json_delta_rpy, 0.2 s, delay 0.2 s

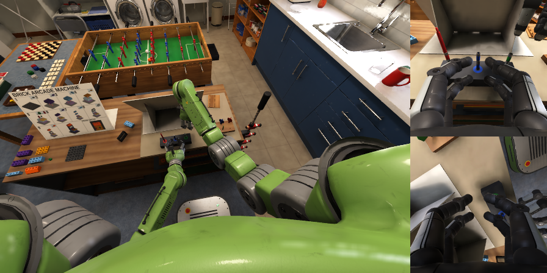R 560 5 890, 0 1 -100, -92 40 0, 18, tips 18 -17 146, 18 17 147, -18 17 146, -18 -17 146. L 481 102 842, 94 2 -34, 2 -100 0, 19, tips 19 18 147, 18 -18 147, -18 -18 147, -18 18 146. Base. Camera 98 -10 1546, 49 -8 -87, -16 -99 0

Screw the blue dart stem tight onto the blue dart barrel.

{"right": {"position": {"x": -5.9, "y": -25.4, "z": -4.4}, "rotation": {"roll": -0.3, "pitch": -0.4, "yaw": 19.5}}, "left": {"position": {"x": 0.0, "y": -0.4, "z": 0.0}}}
